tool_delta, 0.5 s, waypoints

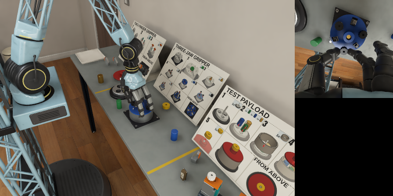R -67 671 848, -1 100 -2, 71 -1 -70, 20, tips 0 -23 175, 30 96 176, 0 20 178, -30 94 177. Camera 784, 0 61 79, 100 0 0

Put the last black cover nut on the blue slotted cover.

R497503510502500500485t500506498i500500500m500491497r500501500
